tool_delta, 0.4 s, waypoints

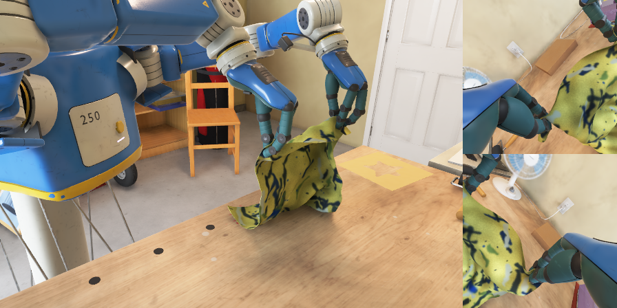R 66 224 543, 0 100 0, 79 0 -62, 0, tips 15 42 126, 22 50 126, 5 47 126. L 220 224 681, 0 100 1, -53 -1 85, 0, tips 16 -38 125, 21 -50 126, 5 -48 124. Camera 433, 0 40 92, 100 -1 0

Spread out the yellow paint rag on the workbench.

R493556570500500499500t503537482i495476488m500489494 L487444570501500500500t504466483i497523489m500508495
